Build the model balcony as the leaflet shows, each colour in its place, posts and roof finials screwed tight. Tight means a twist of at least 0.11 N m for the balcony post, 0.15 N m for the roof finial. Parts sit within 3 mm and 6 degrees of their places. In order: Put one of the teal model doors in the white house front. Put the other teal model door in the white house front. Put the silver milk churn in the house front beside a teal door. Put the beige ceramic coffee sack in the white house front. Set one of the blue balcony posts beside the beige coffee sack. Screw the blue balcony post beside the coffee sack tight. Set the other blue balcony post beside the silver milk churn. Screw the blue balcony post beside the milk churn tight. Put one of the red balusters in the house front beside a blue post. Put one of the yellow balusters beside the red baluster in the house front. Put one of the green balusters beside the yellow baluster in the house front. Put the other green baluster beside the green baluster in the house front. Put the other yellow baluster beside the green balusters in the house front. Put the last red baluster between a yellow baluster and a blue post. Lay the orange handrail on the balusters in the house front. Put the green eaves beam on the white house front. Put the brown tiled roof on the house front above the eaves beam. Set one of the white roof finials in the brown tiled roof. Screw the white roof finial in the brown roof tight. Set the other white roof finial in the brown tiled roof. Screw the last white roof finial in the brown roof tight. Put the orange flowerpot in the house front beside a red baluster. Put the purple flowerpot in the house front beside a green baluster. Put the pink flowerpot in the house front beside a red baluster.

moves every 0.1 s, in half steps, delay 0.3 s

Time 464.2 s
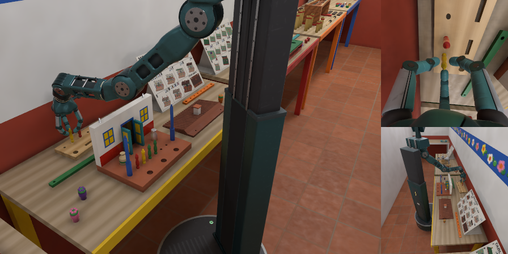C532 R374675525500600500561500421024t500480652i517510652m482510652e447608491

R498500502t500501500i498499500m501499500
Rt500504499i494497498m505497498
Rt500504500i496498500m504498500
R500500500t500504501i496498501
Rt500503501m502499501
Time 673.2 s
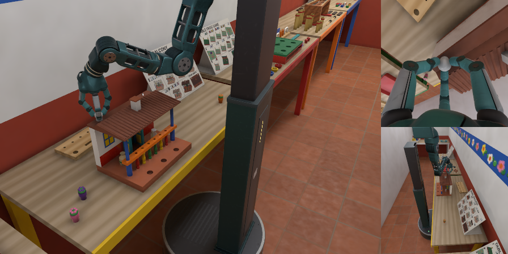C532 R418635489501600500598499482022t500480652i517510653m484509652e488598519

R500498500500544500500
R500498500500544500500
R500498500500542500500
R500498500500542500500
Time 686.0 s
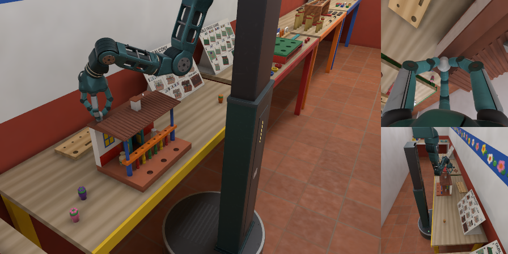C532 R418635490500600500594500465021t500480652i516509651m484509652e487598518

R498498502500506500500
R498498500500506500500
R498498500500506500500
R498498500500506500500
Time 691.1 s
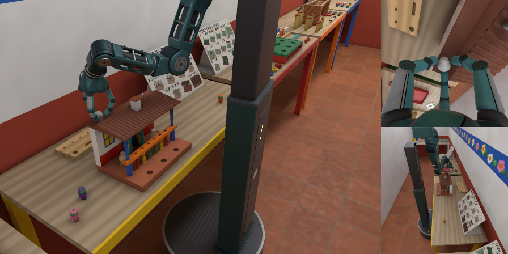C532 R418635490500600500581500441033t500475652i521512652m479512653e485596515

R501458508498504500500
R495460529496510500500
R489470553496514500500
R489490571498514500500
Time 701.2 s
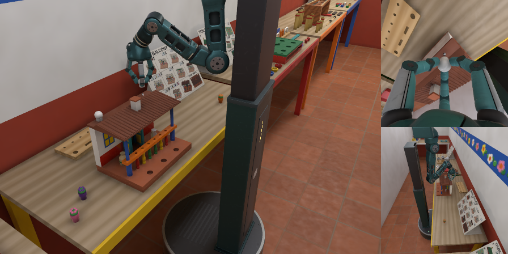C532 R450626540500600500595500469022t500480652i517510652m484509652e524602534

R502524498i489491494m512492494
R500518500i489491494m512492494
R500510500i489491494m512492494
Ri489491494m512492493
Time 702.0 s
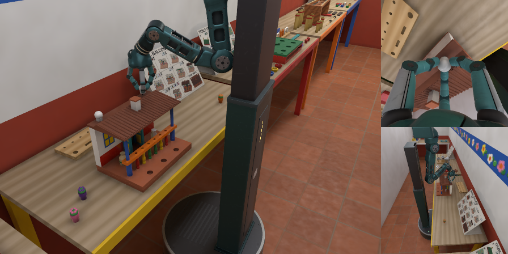C532 R451633539500600500595500469022t500480652i517510652m484509652e529601534

R498502504i489491494m511492494
Ri489491494m511492494
Ri489491494m511492494
Ri489491494m511492494
Ri489491494m511492494
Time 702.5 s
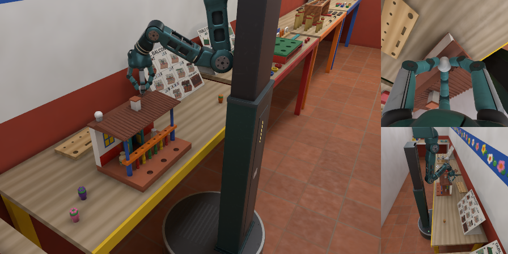C532 R450633540500600500595500469022t500480652i517510652m484509652e528601534

Ri489491494m511492494
R498500500i489491494m511492494
Ri489491494m511492494
R500502500i489491494m511492494
R500502500i489491494m511492494
R500502498i489491494m511492494
R500502498i490491494m511492494
R500504500i490491494m511492494
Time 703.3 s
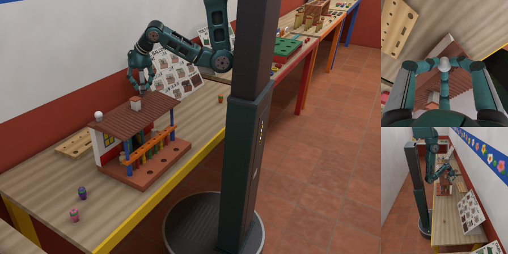C532 R450634540500600500595500469022t500480652i517510652m484509652e528601534

R500504500i490490494m511492494
R500504500i490490494m511492494
R500504500i490490494m511491494
R500504502i490490494m511491494
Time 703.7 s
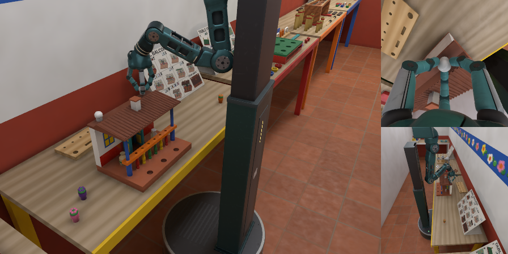C532 R450634540500600500595500469022t500480652i517510652m484509652e529601534

Ri490490494m511491494
R498504502i490490494m511491493
R498500500i490490494m511491493
Ri490490495m511491494
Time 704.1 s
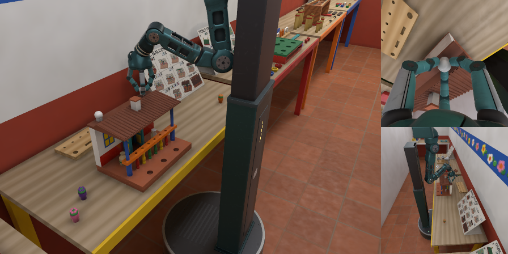C532 R451635540499600500595500469022t500480652i517510652m484509652e529601534

Ri490490494m511491494
Ri490490494m511491494
Ri490490494m511491494
Ri490490494m511491494
Ri490490494m511491494
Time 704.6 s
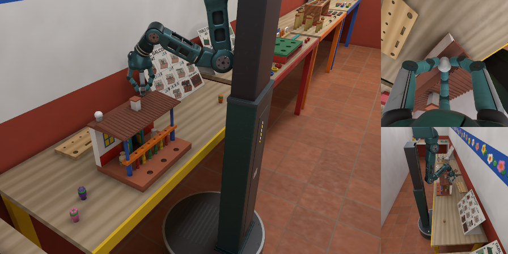C532 R450635540500600500595500469022t500480652i518510652m484509652e529601534

R498502502i490490494m511491494
Ri490490494m511491494
Ri490490494m511491494
R498504502500506500500i490490494m511491494
R498504502500520500500i490490494m511491494
R500502502500534500500i490490494m511491494
R500502502500544498500i490490494m511491494
R498502502500552498500i490490494m511491494
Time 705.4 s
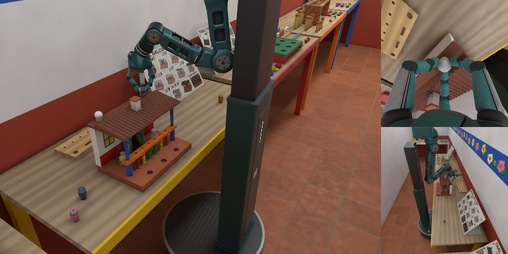C532 R450635540499600500595501467022t500480652i517510652m484509652e529601534

R500502502502554500500i490490494m511491494
R500502502502554500500i490490494m511491494
R500502502500554498500t500511495i490490494m511491494
R500502502500554498500i490490494m511491494
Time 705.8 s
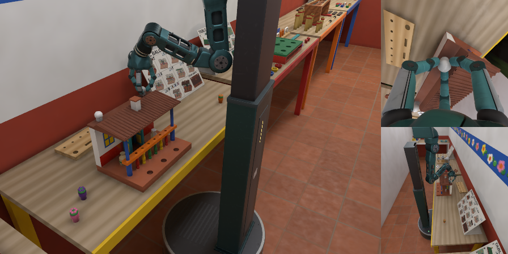C532 R450635540500600500580500440022t500480652i517510651m484509652e526602535

R500504502500554500500i490490494m511491494
R500502500500548500500i490490494m511491494
R500502500500540498500i490490494m511491494
R500502502500526498500t500510496i490490495m511491494
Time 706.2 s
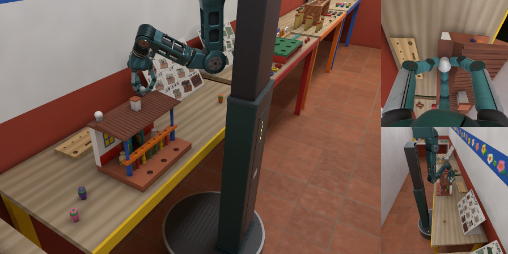C532 R450635540500600500554500416022t500480652i517510651m484509652e519602535

Ri490490495m511491494
Ri490490494m511491494
R502502500500500500500t500511495i490490494m511491494
Ri490490494m511491494
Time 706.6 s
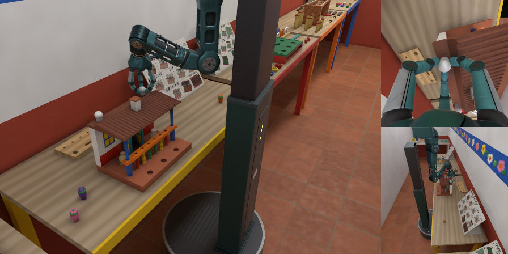C532 R450635540500600500523500403022t500480652i517510651m484509652e514603534

Rt500510495i490490494m511491494
R500500500500500500500t500505498i495495497m506495497
Rt500500501i499500500m501500500
Rt500499500i501500500m499500500
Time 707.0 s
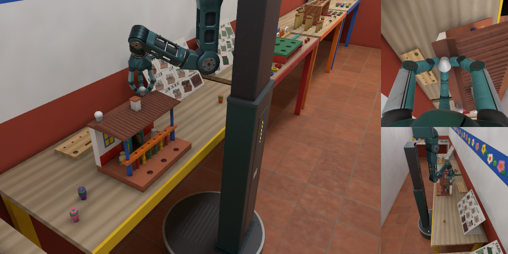C532 R450635540499600500521500402022t500480652i517510652m484509652e514603534

Rt500499500i501501500m499501500
Rt500498500i502501500m498501500
Rt500498500
hold
Rt500500499m497502500
Rt500499500
R500502502i501501500
R500502502500488498500
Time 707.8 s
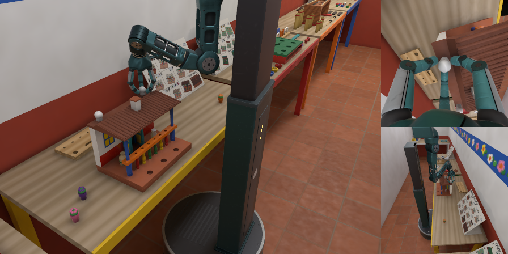C532 R450635540499600500521500402029t500476652i520512652m481511653e514603534

R500500500500466498500
R502500500500442500500
R502500500500422500500
R502500500500412502500
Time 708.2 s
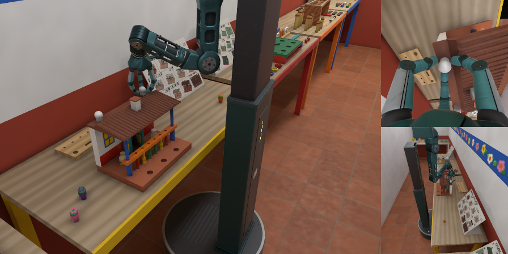C532 R450635540500600500528500404032t500475652i521512652m479512653e514603535

R500500500500410502500
R500500500500418502500
R498498500498432502500
R498500500498456502500
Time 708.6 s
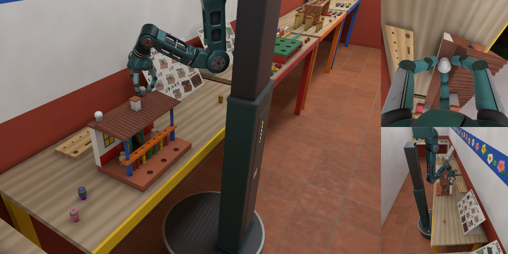C532 R451635540501600501577500436033t500475652i521512652m479512653e523602536

R498500500500480500500
hold
hold
Rt500504501i497498501m505497500
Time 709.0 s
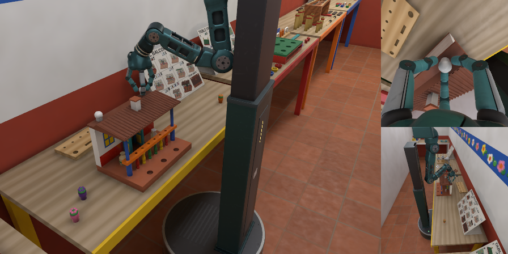C532 R450635540499600500596501474033t500475652i521512652m479512653e529601534

hold
Rt500505500i496498500m505497500
Rt500506500m505497500
Rt500504499i499500499m501500499
Rt500504498i494497497m505497497
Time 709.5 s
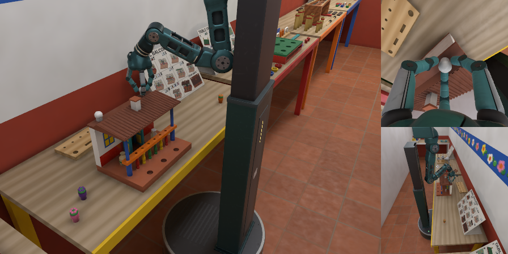C532 R450635540500600500597500475027t500478653i520511653m482511653e529601533

Rt500506496i490494495m510495494
Rm510495496
R502500500500510500500i491495496m509495496
R502500500500526500500
R502500500500544500500t500507498
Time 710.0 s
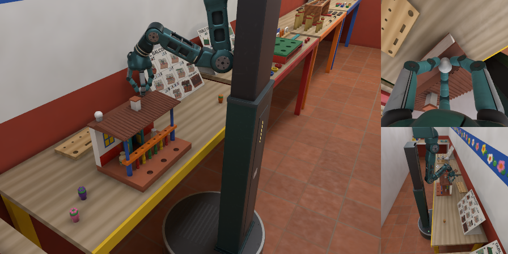C532 R450635540500600500597500475024t500481653i519511652m483510652e529601533

R502498500500558500500t500508497i490495496m510495495
R502498500500566500500i490494496m511494495
R502500500500570500500t500509496i489494495
R502500500500570500500i489494495m512493494
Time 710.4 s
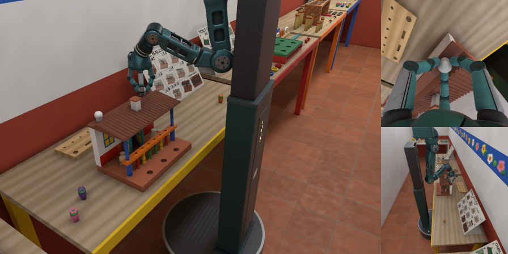C532 R450635540500600500592500462023t500480652i518511652m483510652e528601535

R502500500500570498500i489494495
R502500498500562498500
R502500498502550498500i489494495
R502500498500534498500t500505498i494497497m506497497
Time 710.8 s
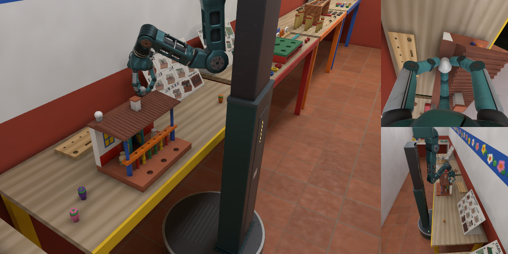C532 R450635540499600500563500422023t500481652i518510652m483510652e521602536

Rt500499500i499500500m500500501
R502498498500502500500i501500500m499501500
Rt500499500i501501500m499501500
R500500500t500499500i502501500m498501500
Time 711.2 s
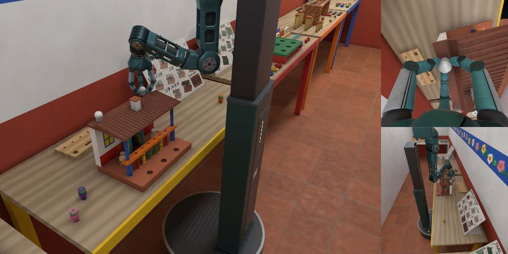C532 R450635540500600501524501403023t500481652i518510652m483510652e514603535

Rt500498500i503502500m498501500
Rt500497500i502501500m498501500
R500500500
Rm498501500
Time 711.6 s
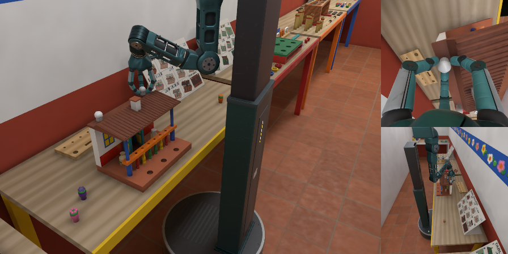C532 R450635540500600500521500402029t500477653i520512652m481511653e514603534

hold
R500500500500488500500
R500500500500466500500
R500500500500444500500
R500498500500424500500
R500498500500412500500
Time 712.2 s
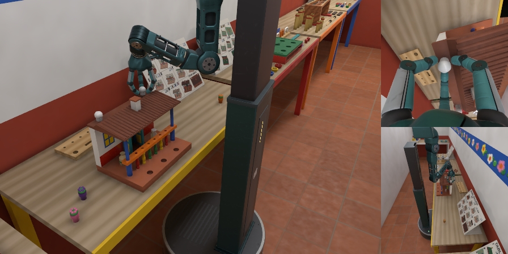C532 R450635540500600500525500403033t500475653i521512652m479512653e515603535

R502500500500410502500
R500500500498418502500
R500500500498432502500
R500500502500454502500
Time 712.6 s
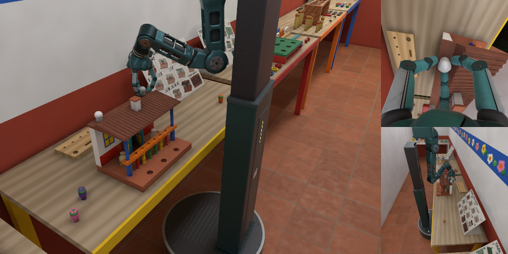C532 R450635540501600500571500429033t500475653i521512652m478512653e523602536

hold
R500500500500496500500
hold
Rt500506499i496498500m506497499
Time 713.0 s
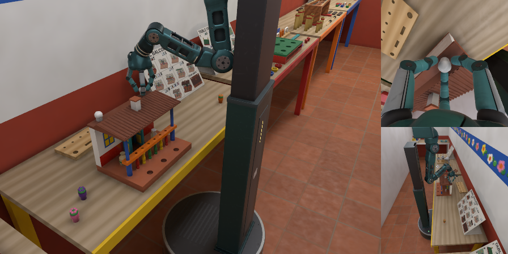C532 R450635540500600500596500473033t500475653i521512652m478512653e529601534

hold
Rt500506500i496497500
Rt500500501i499499500m501500500
Rt500503499i495497498m505497498
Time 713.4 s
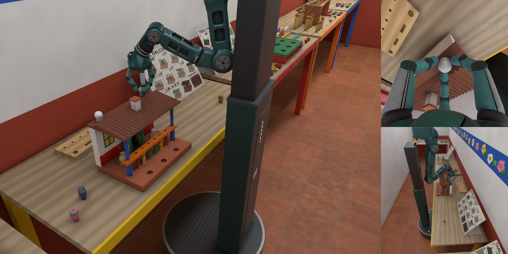C532 R450635540500600500597501474028t500478652i520511653m481511653e529601533

Rt500506496i491495495m509495495
Rt500509495i488493494m511493494
hold
R500498500500510500500t500508497i490494495
R500498500500526500500
R500498500500542500500
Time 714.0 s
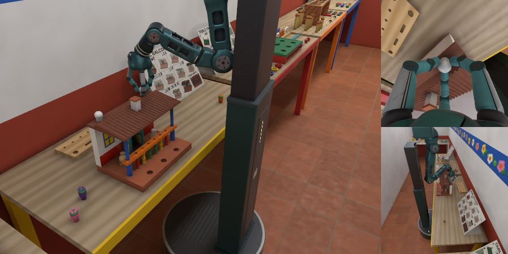C532 R450635540500600500597500474023t500480652i518510652m483510652e529601533

R500498500500558500500
R500498500500566500500
R502498500500570500500
R502498500500570500500
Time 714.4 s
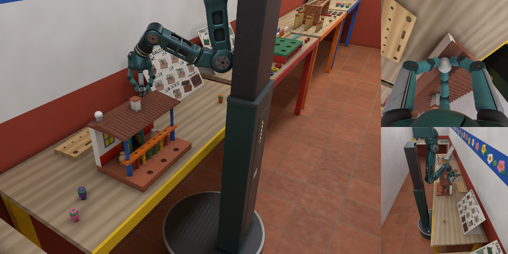C532 R450635540500600500590500457023t500480652i518510652m483510652e528601535

R502498500500568498500
R502498500500562498500
R502498500500552500500
R502498500500534500500
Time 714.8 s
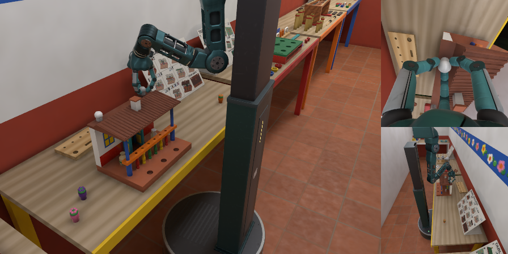C532 R450635540499600500557500418023t500480652i518510652m483510652e521602536

R502498500500514498500
hold
hold
R502498500500500500500t500504498i495497498m505497498
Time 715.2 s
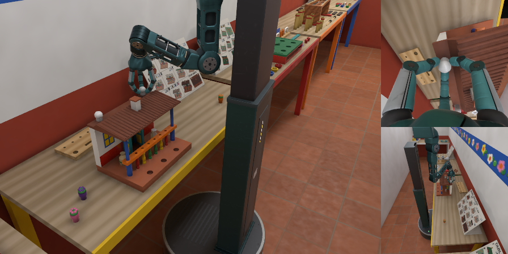C532 R450635540499600500522500403023t500480652i518510652m483510652e515603535

Rt500499500i499500500m501500500
Ri501500500m499500500
Rt500499500i501501500m499501500
Rt500498500i502501500m498501500
Rt500498500i502501500
hold
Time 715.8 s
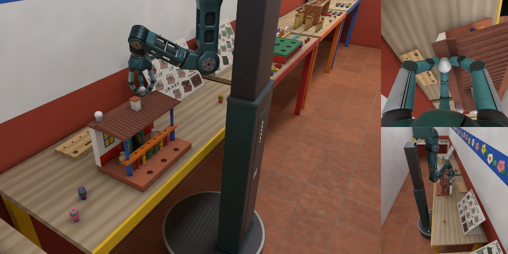C532 R450635540500600500521500402025t500479652i518511652m482510652e514603534

Rt500499500m499501500
Rt500499500
Rm499501500
R500500500500488500500i501501500
R500498500500466500500
R500498500500442500500
R500500500500422500500
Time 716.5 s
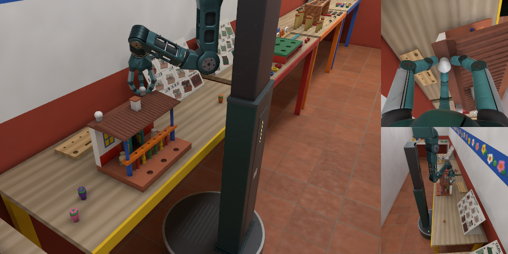C532 R450635540500600500521500402031t500476652i521512652m479512653e514603534

R500500500500414502500
R500500500500410502500
R500500500500418502500
R500500500500432502500
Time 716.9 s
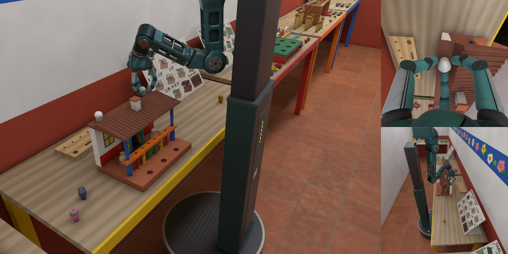C532 R450635540501600500565500424032t500476652i522512652m479512653e520602535

R500500500500454502500
hold
R500500500498496500500
hold
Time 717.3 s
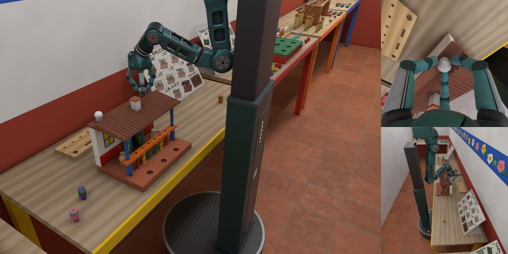C532 R450635540500600501595501470032t500476652i522512652m479512653e529601534

Rt500505500i496497500m505497500
hold
Rt500505500i496497500
Rt500501500i499500500
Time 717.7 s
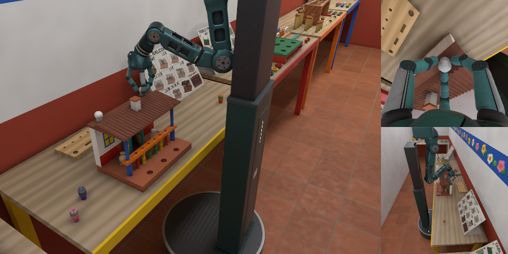C532 R450635540499600500597501475032t500476652i522512652m479512653e529601533

R502500500500510500500t500504499i495497498m505497498
R502500500500526500500t500507497i491495496m509495496
R502502500500544498500t500510496i488493494m512493494
R500502500500558498500
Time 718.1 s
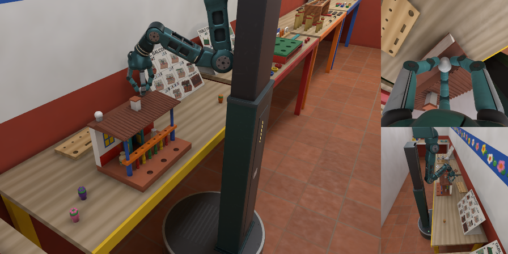C532 R450635540499600500597501474025t500479653i519511653m482510653e529601533

R500500500502566500500t500509496i490494495
R500500500502568500500
R500500500500570500500
R500500500500570500500
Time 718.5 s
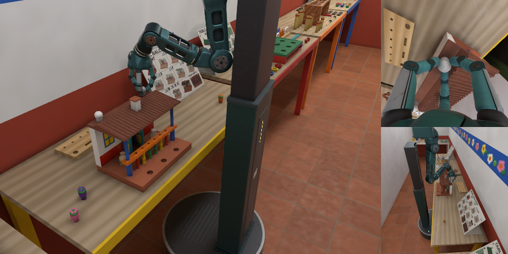C532 R450635540500600500581500441023t500480653i518510652m483510653e527601535

R500500500500562498500
R502500500500552498500
R502500500500534500500t500504498i495497498m505497497
R502500500500514500500t500499500i500500501m501500500
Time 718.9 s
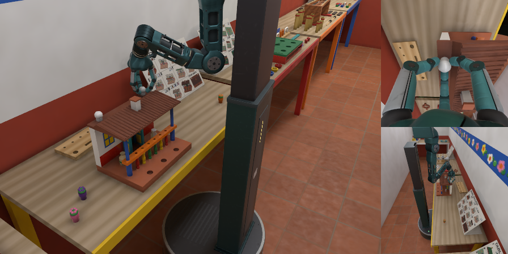C532 R450635540499600501541501409023t500480653i518510652m484510653e519602535

Ri501501500m499500500
Rt500499500i502501500m499501500
Rt500498500m498501500
Rt500497500i503502500m498501500
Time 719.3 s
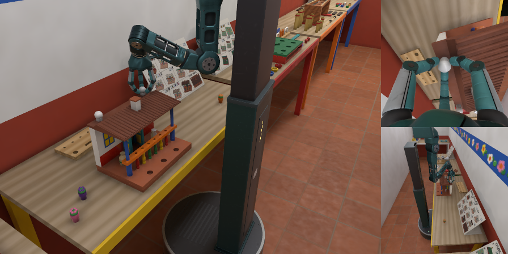C532 R450635540500600500521501402024t500479653i518510653m483510653e514603535

Ri502501500m498501500
Rm498501500
hold
hold
R500500500500488500500
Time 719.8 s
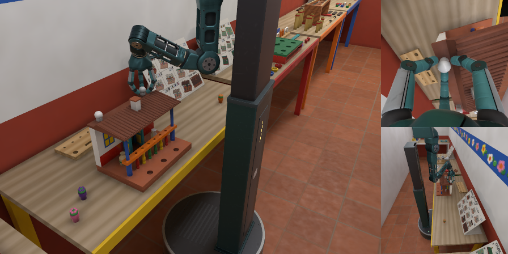C532 R450635540500600500521500402031t500475653i521512653m480512653e514603535

R500500500500466500500
R500500500500442500500
R500500500500424500500
R500500500500414500500
R500500500500410500500
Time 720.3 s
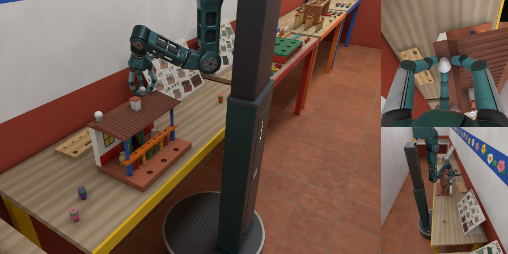C532 R450635540500600500533500405032t500475653i521512653m479512653e516603535

R500500500498418502500
R500500500498432502500
R500500502500456502500
R498500502500480502500
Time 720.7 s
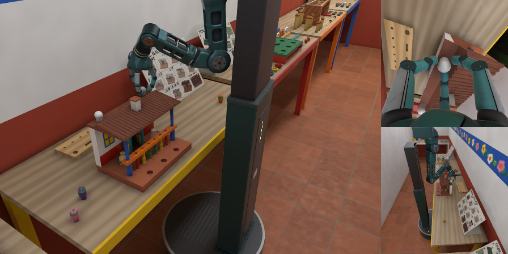C532 R450635540501600501582500442032t500475653i521512653m479512653e525602535

R500500500
hold
Rt500506500i495497500m505497500
hold
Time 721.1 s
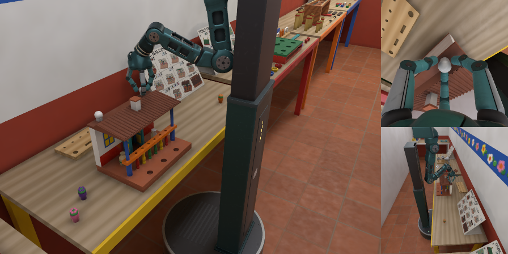C532 R450635540499600500597501475032t500475653i521512653m479512653e529601533

Rt500506500i495497500m506497500
Rt500501499i500500499m503498499
R500500500500510498500t500505498i495497497m506497497
R500500500500526498500t500508496i490494495m509495495
